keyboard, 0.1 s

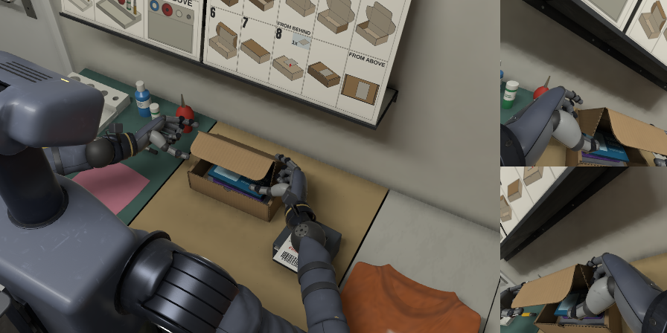R 19 1007 842, -72 29 62, 61 -16 78, 59, tips 15 -3 124, 16 99 125, 6 44 74, -10 40 66, -21 39 59. L -171 1000 947, 93 35 -12, -19 15 -97, 56, tips 15 2 124, 15 -95 126, 6 -44 74, -10 -40 66, -21 -39 59. Base. Camera 1135, -2 76 65, 100 2 0

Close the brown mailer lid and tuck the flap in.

R> x1 L> a2 r6 e1 j3 x7 thumb 0 -3 0 index 0 2 0
